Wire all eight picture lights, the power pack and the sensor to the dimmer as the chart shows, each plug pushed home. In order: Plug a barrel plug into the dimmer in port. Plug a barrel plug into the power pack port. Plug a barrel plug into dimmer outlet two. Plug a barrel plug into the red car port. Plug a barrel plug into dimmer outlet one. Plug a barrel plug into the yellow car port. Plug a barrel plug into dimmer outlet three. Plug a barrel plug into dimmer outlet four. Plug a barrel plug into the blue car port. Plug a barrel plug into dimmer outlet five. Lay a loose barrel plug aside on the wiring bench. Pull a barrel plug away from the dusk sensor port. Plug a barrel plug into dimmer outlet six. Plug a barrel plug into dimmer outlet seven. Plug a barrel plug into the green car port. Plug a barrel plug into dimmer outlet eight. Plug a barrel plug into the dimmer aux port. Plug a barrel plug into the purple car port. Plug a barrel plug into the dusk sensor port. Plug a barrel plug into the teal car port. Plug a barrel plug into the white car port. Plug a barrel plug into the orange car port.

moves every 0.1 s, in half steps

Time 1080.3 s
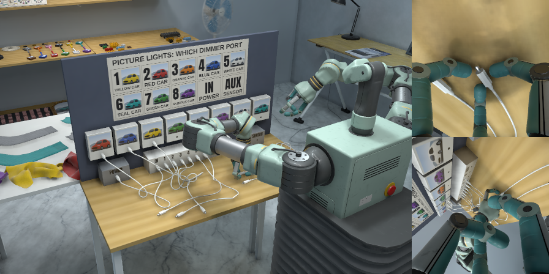C528 R579671639431572504535538415031t500528603i518510646m482510647e690634632 L536729604500600499449500586027t500521633i519489632m481489632e493654550

hold
Lt500496500i496502500m504502500
Lt500497500i496502500m504502500
Lt500502500m500500501
Lt500500499i499501499m501501499
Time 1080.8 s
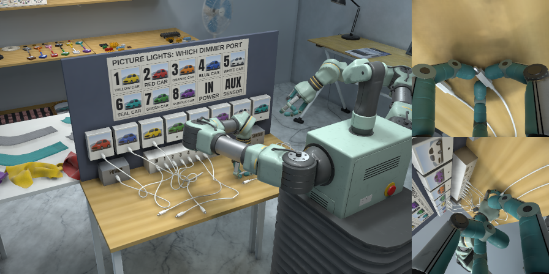C528 R579671639431572504535538415031t500528603i518510646m482510647e690634632 L536729604500600499449500586016t500516633i514492633m486491633e493654550

Lt500498498i497502497m503502497
Lt500496498
L499494498t500497499i499501499m502502499
L499486498
L499478498i500502500m500501501
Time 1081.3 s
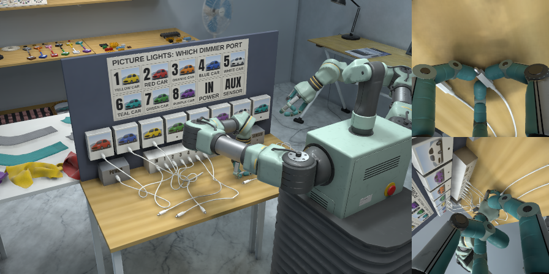C528 R579671639431572504535538415031t500528603i518510646m482510647e690634632 L536728604500600499449501586014t500516632i513492631m487492631e493654550

L500474498m500501500
L500474498
L500474498
L500480498
hold
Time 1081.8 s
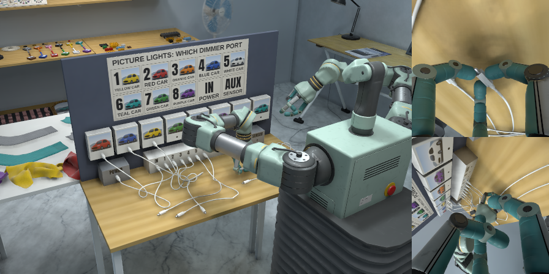C528 R579671639431572504535538415031t500528603i518510646m482510647e690634632 L536723604500600499449500586015t500516632i513492632m487492632e493651550

Lt500497499i498503499m501502499
hold
hold
R492500492500500502500 L483492492500502500500t500497498
R481502485499498504500 L466486486502506500500
